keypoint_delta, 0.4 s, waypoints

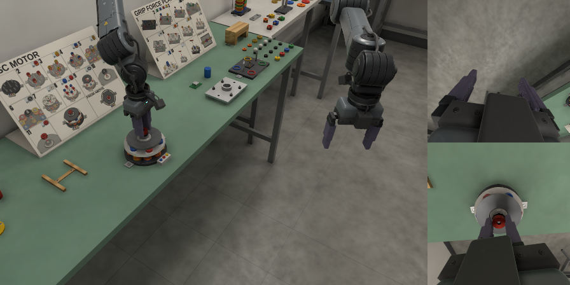R -204 692 863, 0 100 0, 47 0 88, 29. L 354 570 674, 0 100 0, -100 0 0, 94. Base. Camera 788, 2 65 76, 100 -3 0

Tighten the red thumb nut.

R499500500491500515509500485 B500500500
